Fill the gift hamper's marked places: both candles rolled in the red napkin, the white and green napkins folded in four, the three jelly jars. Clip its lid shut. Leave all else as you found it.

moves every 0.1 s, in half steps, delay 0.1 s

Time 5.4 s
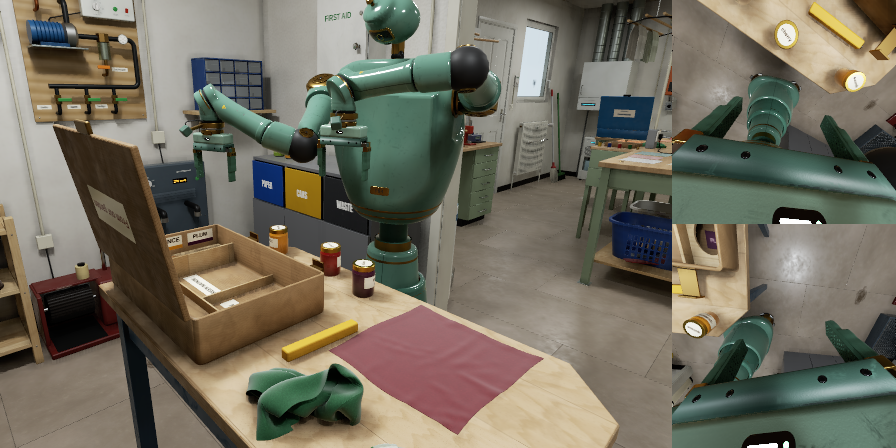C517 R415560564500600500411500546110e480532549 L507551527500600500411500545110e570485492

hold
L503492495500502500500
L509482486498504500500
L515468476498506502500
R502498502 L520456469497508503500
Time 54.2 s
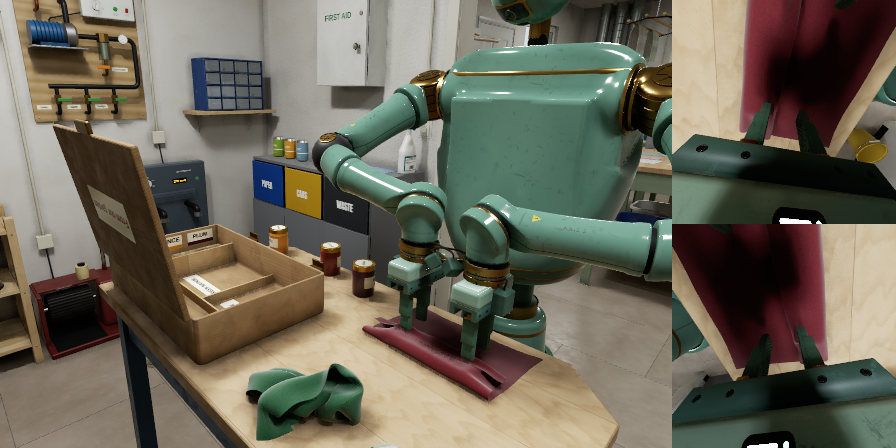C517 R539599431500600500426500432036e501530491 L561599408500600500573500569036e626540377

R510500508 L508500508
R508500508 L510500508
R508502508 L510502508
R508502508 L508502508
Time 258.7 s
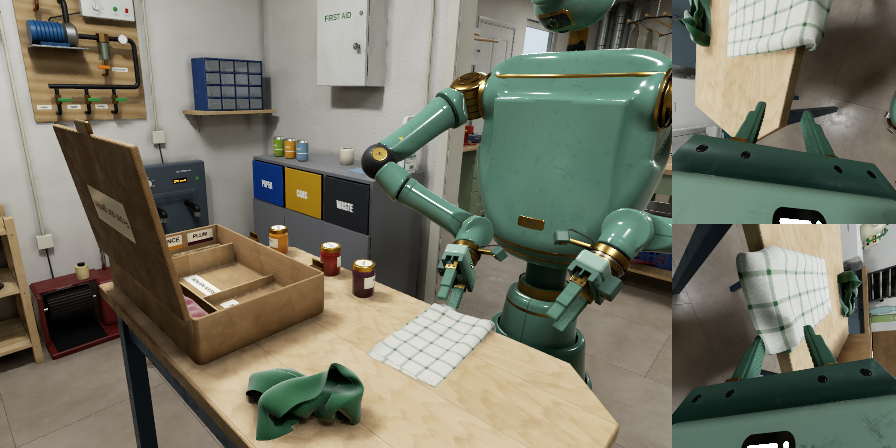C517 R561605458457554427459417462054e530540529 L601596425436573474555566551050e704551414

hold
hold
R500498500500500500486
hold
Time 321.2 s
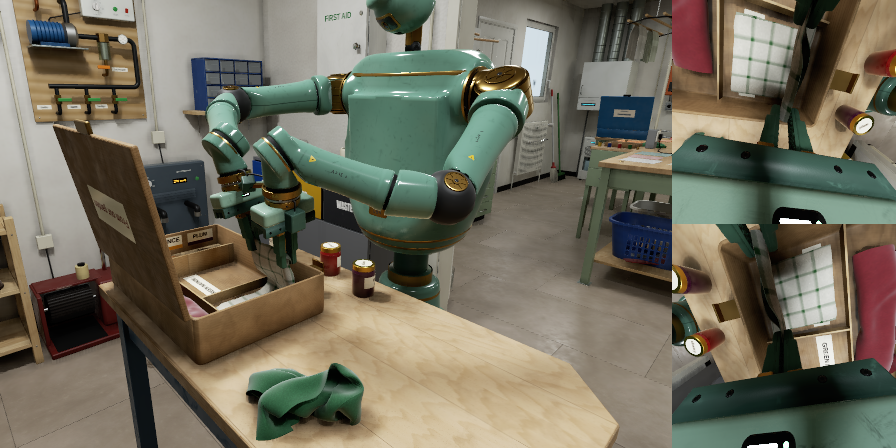C517 R460577464524597495427514433002e437506537 L479577445502598519573485567013e548538429

R482512484505500495500 L484512485503500493500
R484512485505500495500 L484514485503498495500
R484514485505500495500 L484516485505498495500
R484518485505502495500 L484518485505500495500
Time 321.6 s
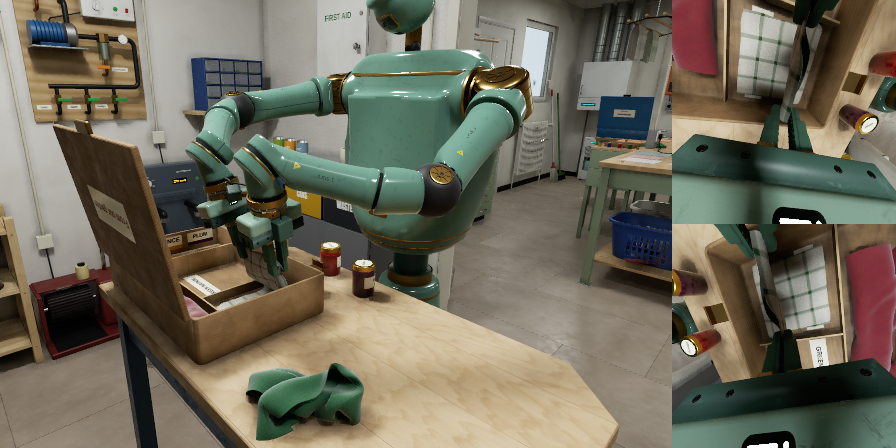C517 R457580461529596498428520433002e440510533 L475580442508597522572480567013e543536432

R487522487503500497500 L484518485503500495500
R487522489503500497500 L487520487502500498500
R487520489503500497500 L489520488502500498500
R490522490 L490522490502500498500
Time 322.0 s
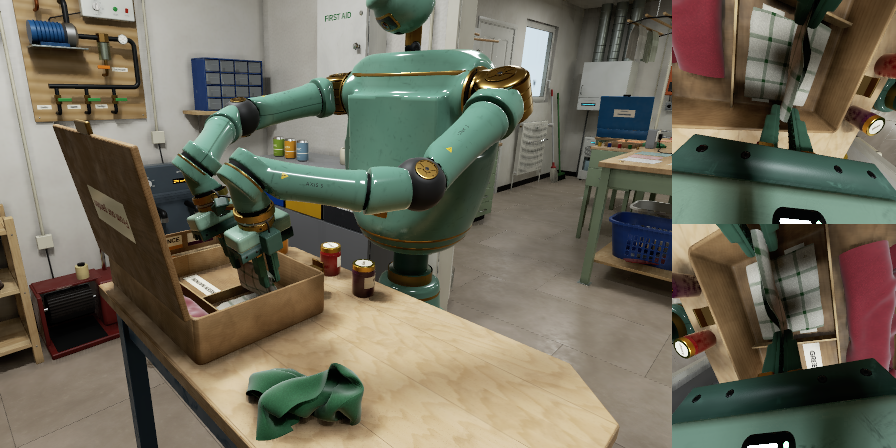C517 R453584458532595501429525434002e444513527 L472584439511596525571475566013e537534436

R490524490502500498500 L490522490502500498500
R490526492 L490524492
R490524494502500500500 L490524494502500500500
R492524494 L492526494
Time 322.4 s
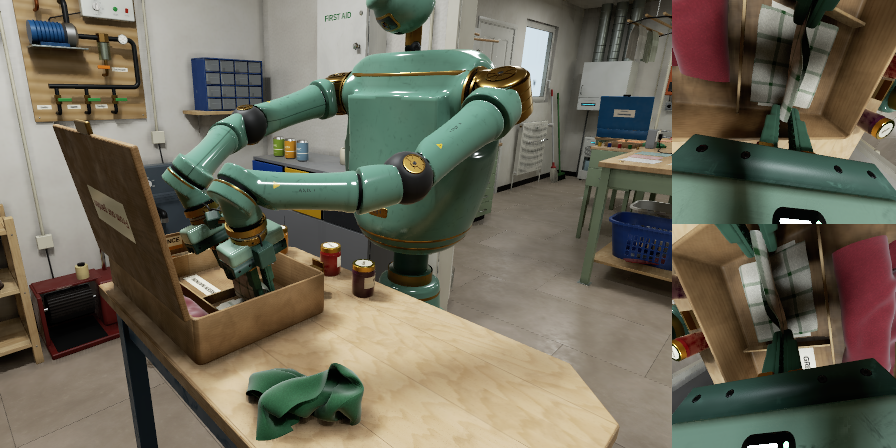C517 R451589456534594503430528435002e450517522 L470589437513595527570472565013e533532440

R494524493 L492524494
R495522495 L494522493498500500500
R495518497 L497518495
R498514498 L497514497
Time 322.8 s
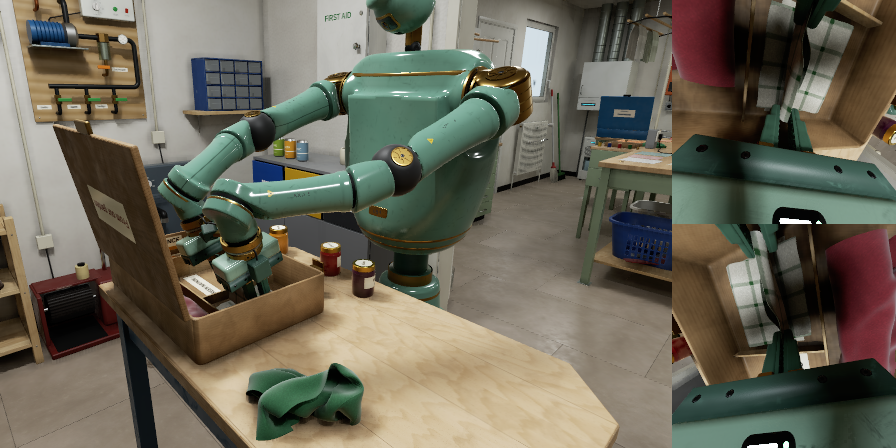C517 R450594454534594503429528435002e455521518 L468594435514595527570471565013e528529444

R500510500 L500508498
R500504500
L500500500
hold
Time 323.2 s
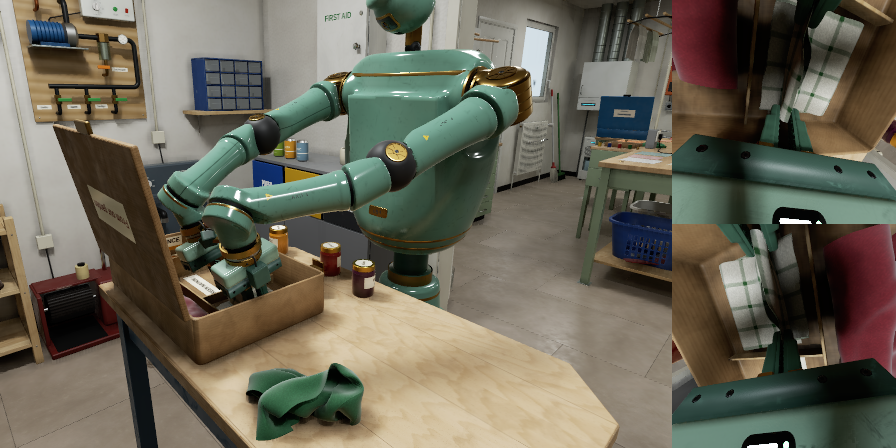C517 R449596454534594503429528435002e458522516 L468596435513595527570472565013e527528445

hold
hold
R500494502 L502494502
R503490503 L503490503
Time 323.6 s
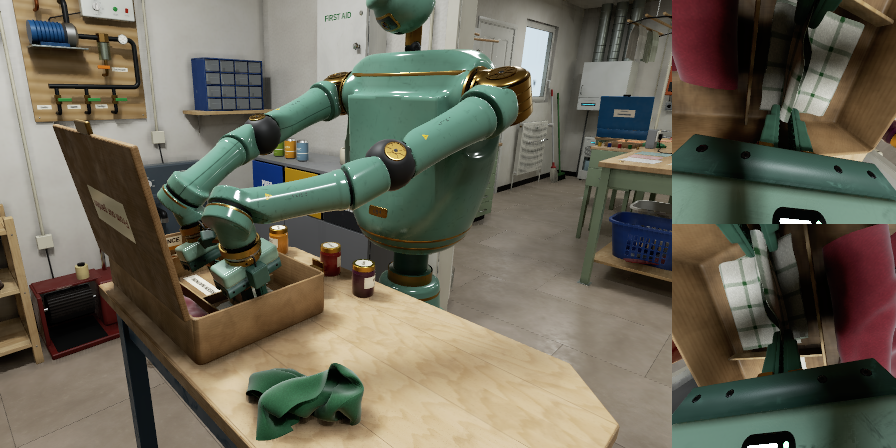C517 R449596454534594503429528435002e458522516 L468596435513595527570472565013e526528446

R504484507498500502500 L505484505498500502500
R506480509497500503500 L508480506
R508476510e462476533 L510476508498500502500
R511472512496500501500 L512472510497500503500
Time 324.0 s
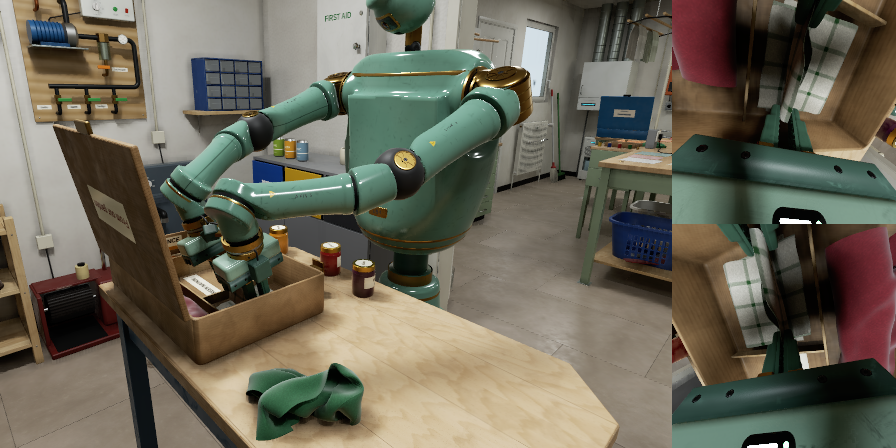C517 R450594455532595502429526435002e452520520 L468594436512596526571473566013e531532442

R513470513497500503500 L513472511497500503500
R514470515497500503500 L515472513497500505500
R516472515497500505500 L517470513497500505500e527518484
R518472515495500505500 L520470514497500505500
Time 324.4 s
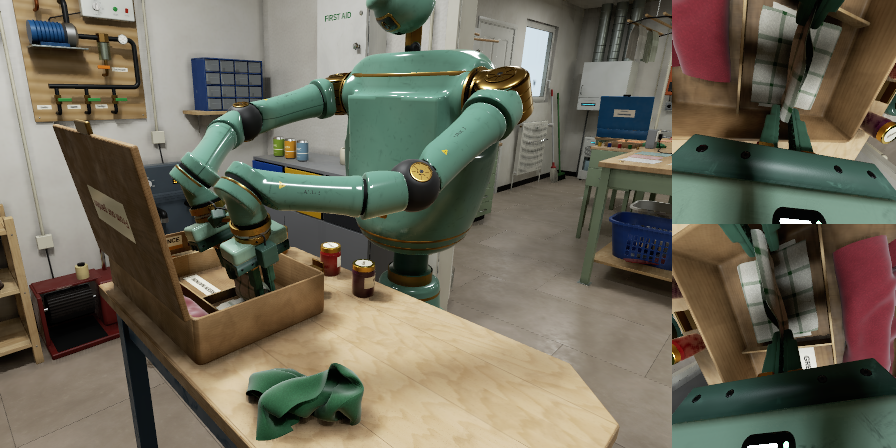C517 R453587458530595499428522434002e443514528 L471587438508597523571478567013e539537437

R518472516495500505500 L520472514495500503500
R518474518497500505500 L520478518495500503500
R519476520497500505500 L520478518495500505500
R521480520495500505500 L523480519495500505500
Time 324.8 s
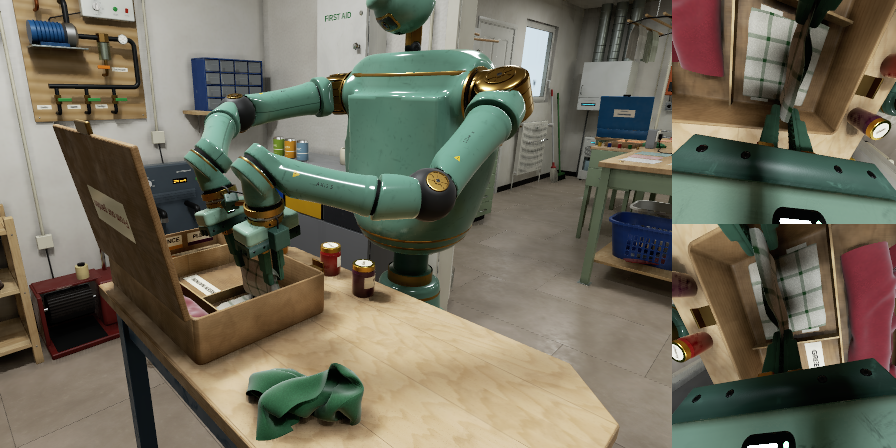C517 R456583460526596496427517433002e440510533 L475582441505598519572483567013e543539434

R521480520495500505500 L523482519495500505500
R521484522495500505500 L523484519497500505500
R521488520495500505500 L520488518497500505500
R521492520495500505500 L520494518495500503500
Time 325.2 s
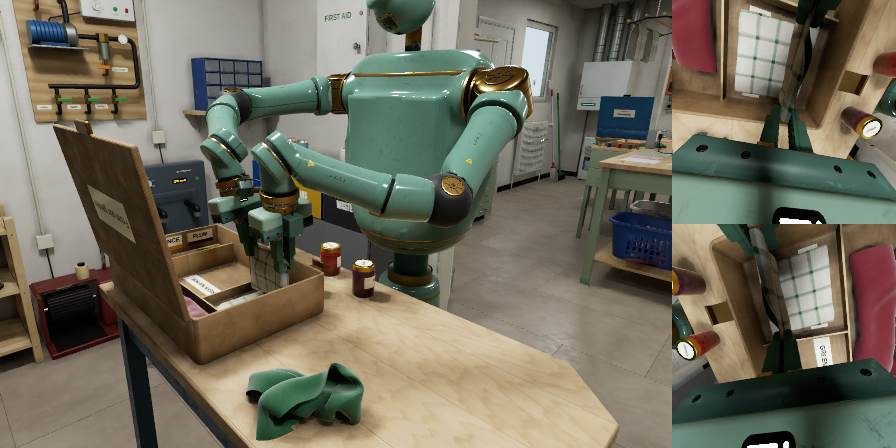C517 R460579465523597492427512433002e436507538 L479579445501599516572489568013e549540430

R518496518497500505500 L520498516497500503500
R518500516 L518500516498500502500
R516502515498500502500 L516502515498500502500
R513502513498500502500 L513502511
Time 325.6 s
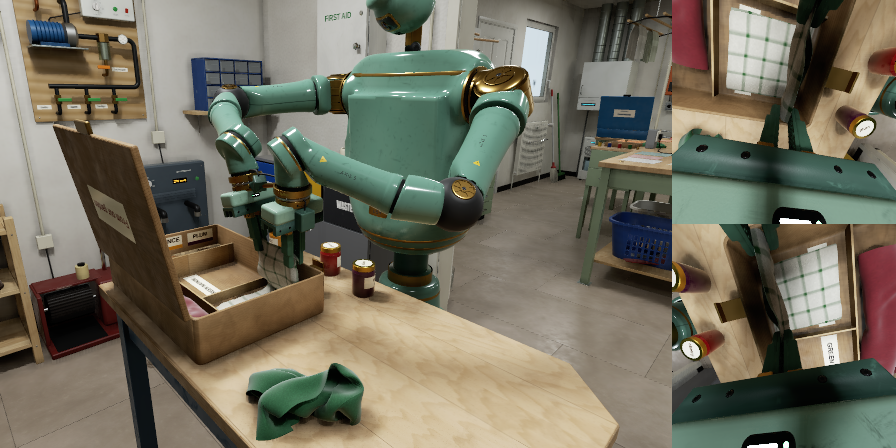C517 R464578468520597489426508433002e435505542 L483578449498599513573492568013e553542429

R510502510498500502500 L510502510498500500500
R506502507 L508502506498500500500
L505500503
hold
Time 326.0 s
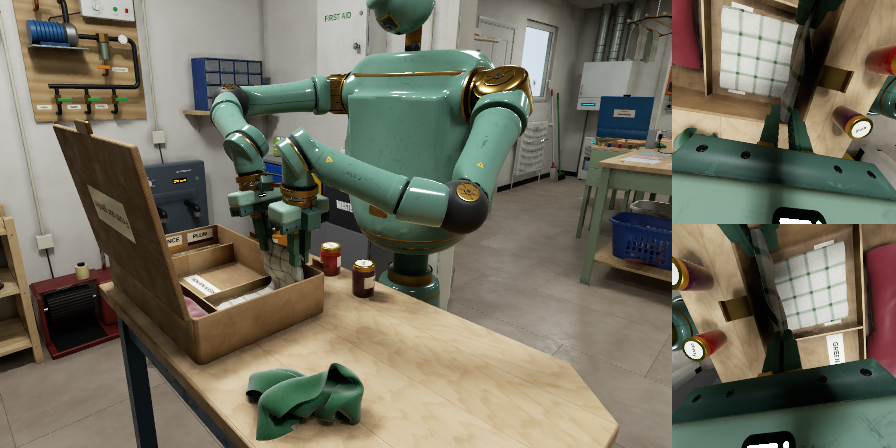C517 R466579470518598488426506433002e434505543 L485579451497599512573494568013e555543428

hold
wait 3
R498498498 L497500497
R494500493502500500500 L492500494502500498500e491502506
R489500488503500497500 L490500490503500495500
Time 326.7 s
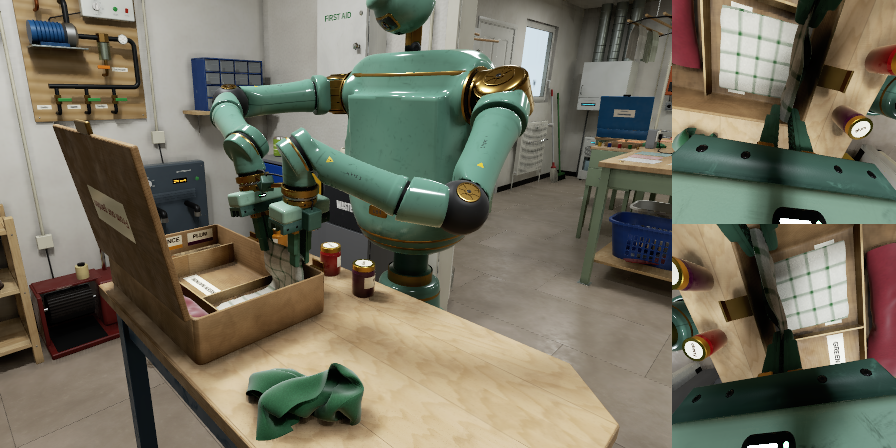C517 R466579470519598488426506433002e434505543 L485579451497599512573494568013e554542428

R486502485503500495500 L487502487505500495500
R486502483505500495500 L482502484505500495500
R485504481505500495500 L480504482505500495500
R483504481505500495500 L480504482505500495500
